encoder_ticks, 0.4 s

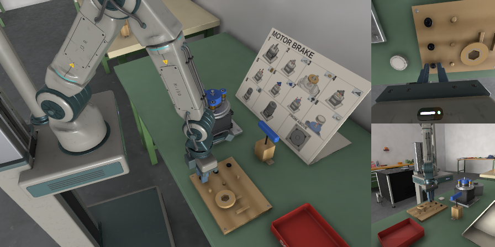R joints 30 35 -2 129 5 16 -46, 381 -204 33, 0 0 -100, 16 -99 0, 21. Torso joints 545. Base. Camera 247 -672 737, 15 70 -70, 95 -29 -8
2392,2449,2021,3516,2100,2231,1528,21,545,0,0,2048

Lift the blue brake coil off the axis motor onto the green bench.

2380,2423,2016,3518,2099,2255,1537,21,545,0,0,2048
